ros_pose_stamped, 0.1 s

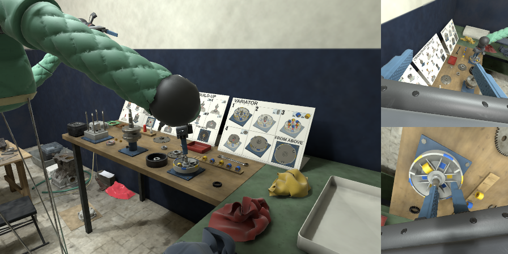R 625 -388 95, 5 -12 -99, 74 67 -4, 24. L 744 322 600, 35 -89 -30, -94 -33 -13, 110. Base. Camera -143 -1101 534, 71 63 -30, 66 -75 -1
right_pose: {position: {x: 0.6251, y: -0.3876, z: 0.0947}, orientation: {x: 0.403, y: 0.913, z: -0.044, w: 0.045}}
right_gripper: {position: 0.0239}
left_pose: {position: {x: 0.7443, y: 0.3217, z: 0.6001}, orientation: {x: 0.633, y: -0.498, z: 0.512, w: 0.299}}
left_gripper: {position: 0.1100}
base: {forward: 0.0000, left: 0.0000, turn_left: 0.000}

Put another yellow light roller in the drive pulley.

right_pose: {position: {x: 0.6519, y: -0.3860, z: 0.0939}, orientation: {x: 0.469, y: 0.879, z: -0.058, w: 0.065}}
left_pose: {position: {x: 0.7446, y: 0.3219, z: 0.5999}, orientation: {x: 0.633, y: -0.498, z: 0.512, w: 0.298}}
base: {forward: 0.0001, left: 0.0000, turn_left: 0.000}
